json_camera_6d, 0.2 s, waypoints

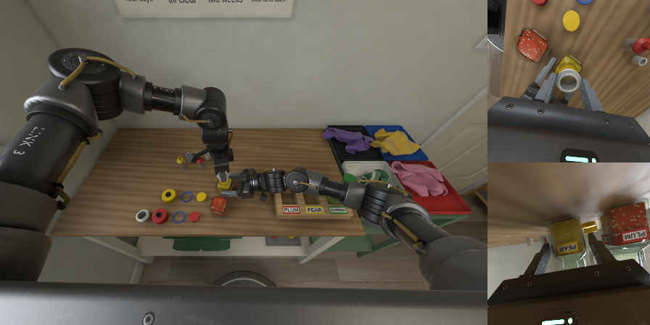R -68 92 729, -88 12 46, -21 77 -60, 72. L -80 40 669, 0 62 78, -21 -77 61, 47. Base. Camera 676, 0 -62 -79
{"right": {"position": [-0.068, 0.092, 0.729], "rotation": [0.428, 0.626, 0.651, -0.206, 0.770, -0.604], "gripper": 0.072}, "left": {"position": [-0.080, 0.040, 0.669], "rotation": [-0.978, 0.165, -0.129, -0.210, -0.767, 0.606], "gripper": 0.047}, "base": [0.000, 0.000, 0.000]}

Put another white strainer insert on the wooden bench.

{"right": {"position": [-0.064, 0.087, 0.721], "rotation": [0.428, 0.626, 0.652, -0.207, 0.770, -0.604], "gripper": 0.072}, "left": {"position": [-0.096, 0.041, 0.668], "rotation": [-0.978, 0.165, -0.129, -0.210, -0.768, 0.606], "gripper": 0.042}, "base": [0.000, 0.000, 0.000]}
